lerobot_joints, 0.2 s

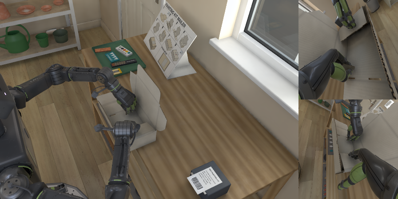R joints 97 47 -83 107 95 -63 6, 472 -98 877, -1 0 -100, 56 83 -1, 96, tips 15 -12 123, 22 106 124, 3 108 125, -12 108 122, -28 103 103. L joints 75 37 -64 92 80 -64 -19, 563 91 827, 20 0 -98, -41 91 -9, 0, tips 15 -35 122, 21 -48 125, 4 -46 124, -12 -45 121, -25 -49 108. Torso joints 233. Base. Camera 215 -768 1843, 34 62 -71, 89 -46 2
{"right_j1.pos": 96.7, "right_j2.pos": 46.7, "right_j3.pos": -83.2, "right_j4.pos": 107.1, "right_j5.pos": 94.6, "right_j6.pos": -63.2, "right_j7.pos": 5.8, "right_grip.pos": 100, "right_thumb_x.pos": 15.0, "right_thumb_y.pos": -12.2, "right_thumb_z.pos": 122.8, "right_index_x.pos": 21.6, "right_index_y.pos": 105.7, "right_index_z.pos": 124.0, "right_middle_x.pos": 3.5, "right_middle_y.pos": 107.8, "right_middle_z.pos": 124.7, "right_ring_x.pos": -12.3, "right_ring_y.pos": 107.5, "right_ring_z.pos": 121.8, "right_little_x.pos": -27.7, "right_little_y.pos": 102.6, "right_little_z.pos": 103.2, "left_j1.pos": 75.1, "left_j2.pos": 37.0, "left_j3.pos": -64.0, "left_j4.pos": 91.7, "left_j5.pos": 80.4, "left_j6.pos": -63.9, "left_j7.pos": -18.8, "left_grip.pos": 0, "left_thumb_x.pos": 15.0, "left_thumb_y.pos": -35.4, "left_thumb_z.pos": 121.8, "left_index_x.pos": 20.7, "left_index_y.pos": -47.6, "left_index_z.pos": 124.7, "left_middle_x.pos": 4.5, "left_middle_y.pos": -46.2, "left_middle_z.pos": 124.4, "left_ring_x.pos": -11.5, "left_ring_y.pos": -45.4, "left_ring_z.pos": 120.6, "left_little_x.pos": -25.4, "left_little_y.pos": -48.8, "left_little_z.pos": 108.2, "t1.pos": 233.3, "forward.pos": 0.0, "left.pos": 0.0, "turn_left.pos": 0.0}

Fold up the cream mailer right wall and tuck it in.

{"right_j1.pos": 96.2, "right_j2.pos": 44.4, "right_j3.pos": -82.4, "right_j4.pos": 100.3, "right_j5.pos": 101.8, "right_j6.pos": -67.1, "right_j7.pos": -8.7, "right_grip.pos": 100, "right_thumb_x.pos": 15.0, "right_thumb_y.pos": -12.4, "right_thumb_z.pos": 122.8, "right_index_x.pos": 21.5, "right_index_y.pos": 105.8, "right_index_z.pos": 123.9, "right_middle_x.pos": 4.0, "right_middle_y.pos": 102.7, "right_middle_z.pos": 125.6, "right_ring_x.pos": -12.4, "right_ring_y.pos": 107.5, "right_ring_z.pos": 121.7, "right_little_x.pos": -28.0, "right_little_y.pos": 104.2, "right_little_z.pos": 102.3, "left_j1.pos": 75.0, "left_j2.pos": 36.9, "left_j3.pos": -64.1, "left_j4.pos": 91.7, "left_j5.pos": 80.4, "left_j6.pos": -63.9, "left_j7.pos": -18.7, "left_grip.pos": 0, "left_thumb_x.pos": 18.5, "left_thumb_y.pos": -64.4, "left_thumb_z.pos": 108.3, "left_index_x.pos": 18.6, "left_index_y.pos": -27.7, "left_index_z.pos": 114.4, "left_middle_x.pos": 5.6, "left_middle_y.pos": -36.2, "left_middle_z.pos": 118.2, "left_ring_x.pos": -11.1, "left_ring_y.pos": -43.0, "left_ring_z.pos": 119.5, "left_little_x.pos": -27.2, "left_little_y.pos": -49.5, "left_little_z.pos": 108.5, "t1.pos": 233.1, "forward.pos": -0.1, "left.pos": 0.0, "turn_left.pos": 0.0}
